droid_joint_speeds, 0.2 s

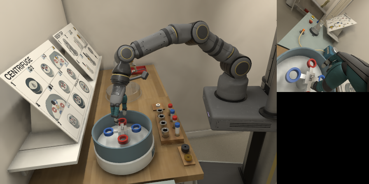R joints -17 44 23 59 13 53 -52, 519 361 167, 1 1 -100, 23 97 1, 30, tips 13 10 105, 13 68 106, 5 36 62. Torso joints 530. Base. Camera 339 905 563, 17 -87 -47, -99 -15 -9

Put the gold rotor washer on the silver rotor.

[-0.03, -0.43, -0.03, 0.64, 0.03, -0.36, 0.27, 0.65, -0.001, 0.005, 0.000, -0.001, -0.008, 0.000, 0.000, 0.000, 0.000, 0.000, 0.000, 0.000, 0.00]
